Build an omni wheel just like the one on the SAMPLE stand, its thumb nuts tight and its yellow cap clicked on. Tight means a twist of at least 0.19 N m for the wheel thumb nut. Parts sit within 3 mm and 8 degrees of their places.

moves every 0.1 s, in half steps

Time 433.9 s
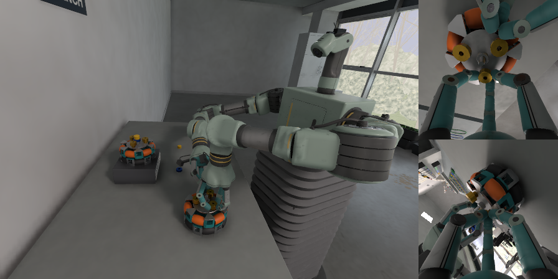C524 R501605386517553417580543543003t500490646i508504647m491505647e500579505 L509606366500600499549501587015t500513646i514483646m489498644e565535325

L500496504500516500500
Ri505502501 L503494505500516500500t499481489i484531483m525500486
L501496506500516500500t499481489i484532483m524499487
L503496505502516499500t499481489i485533483m524498487
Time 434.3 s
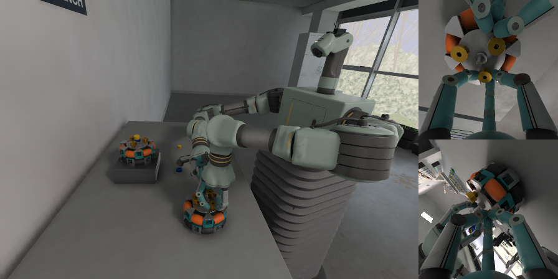C524 R501605386517553417580543543003t500490646i508504646m491505647e500579505 L509606365500600499557501582014t500513646i515482646m490499644e565535325

R503496501 L503498501500500500500t499481488i485534482m524497487
Ri505503503
R503498501 Lt499480488m523495488
hold
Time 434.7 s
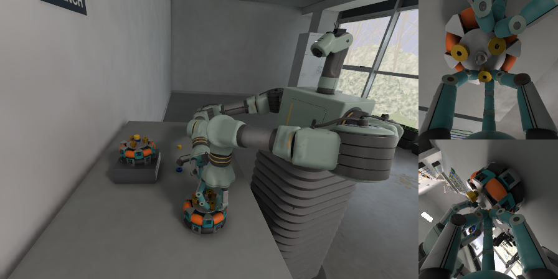C524 R501605386517552416580543543004t500490646i509505647m491505647e500579505 L509606365499600499555501583014t500513645i516483646m491498644e565535325

Ri504502502 Lt499481489i484534482m523495488
Lt499482489i483532482m522496488
Lt500491496i488514493m510500496
Lt500501500i499500500m499501500
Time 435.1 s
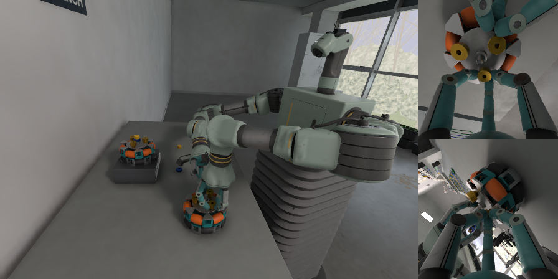C524 R501605387517552416580543543004t500490646i509505647m491505647e500579505 L509606365499600499555501583015t500513645i517482646m492497644e565535325

Lt500502500i501499500m498500500
Lt500503500i502500500m497498500
Ri504501502 L503498501t500503500i503500500m497497500
Lt500508500i507500500m491493501
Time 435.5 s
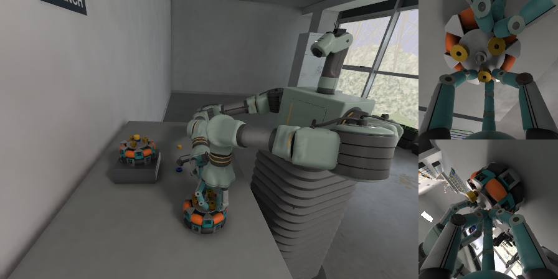C524 R501605387517552416580543543004t500490646i509505647m491505647e500579505 L509606366500600499556501583022t500517646i519480646m488496644e565535325

Lt500508501i508501500m491492502
Ri503501501 Li508504500m492494502
Lt500503501i502504500m496496501
Lt500502500i498505500
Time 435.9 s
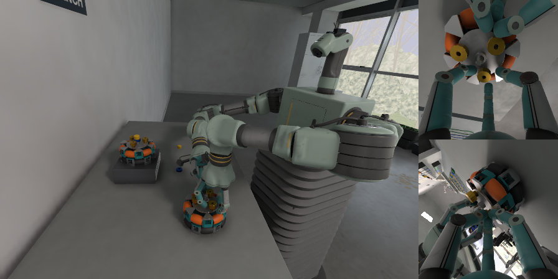C524 R501605387517552416580543543003t500490646i508505647m491505647e500579505 L509606366500600499556501583036t500524647i526484646m479489646e565535325

Li495504500m499499500
Lm499499500
hold
Li498502500
hold
Li497502499
hold
L503498501i497503499
L504498503i497503499
hold
Ri504502501 Li496503499
hold
